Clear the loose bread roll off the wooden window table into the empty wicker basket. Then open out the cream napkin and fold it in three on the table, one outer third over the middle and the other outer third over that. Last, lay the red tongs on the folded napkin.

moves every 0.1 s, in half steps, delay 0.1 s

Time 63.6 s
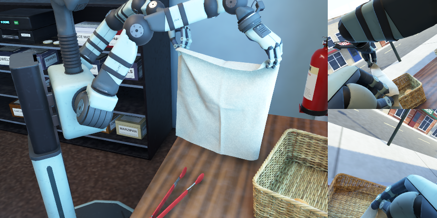C527 R575569458530594517550500414000t510552597i518541603m502550607r489541602e477548475 L510569492506582443420538547000t513464603i518453605m504455604r490458602e443559582

R499500502
L497500501
hold
L497498501
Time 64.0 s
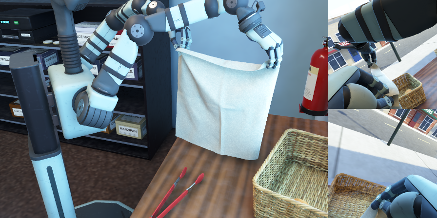C527 R575570458530594517550500414000t510552597i518541603m502550607r489541602e477548475 L510569492505582443420538547000t513464603i518453605m504455604r490458602e443559582

hold
R496498500
hold
hold
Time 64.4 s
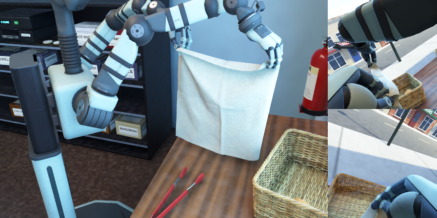C527 R575570458530594517550500414000t510552597i518541603m502550607r489541602e477548475 L510569492505582443420538547000t513464603i518453605m504455604r490458602e443559582

hold
hold
hold
R499506493503514497500 L497506492
R501516487508528497500 L498514484
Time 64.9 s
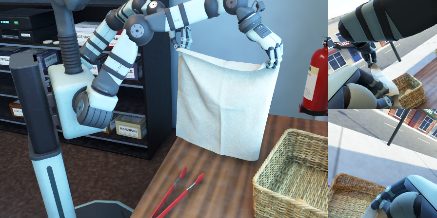C527 R575570458531594517547501412000t510552597i518541603m502550607r489541602e478548475 L510570491506582443420538547000t513464603i518453605m504455604r490458602e443559582

R501522487509530495500 L501520478
R500524491507526494500 L500520480
R498528499506520496500 L496522489
R496528509503512497500 L494526499
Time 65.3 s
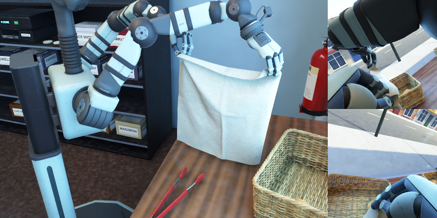C527 R577575455537592516530505405000t510552597i518541603m502550607r489541602e480550476 L510574487505582443420538547000t513464603i518453605m504455604r490458602e445560580

R495528520501506498500 L495530511
R497528525 L496532518
R501528531501502498500 L499532526503496499500
R501528536502502496500 L501530531505494498500
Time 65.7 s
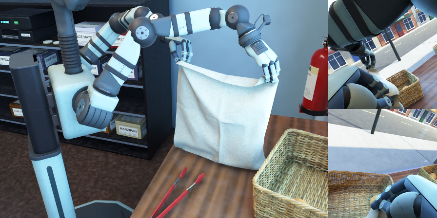C527 R577583460538591516526506404000t510552597i518541603m502550607r489541602e480550478 L510582490506583444420538547000t513464603i518453605m504455604r490458602e445563585

R502524538501500494500 L501526536506492496500
R504522539501500492500 L503524541506492496500e495510526
R507526543503498493500 L504524544508490497500e496510524
R509530544502496495500 L509528544510488498500
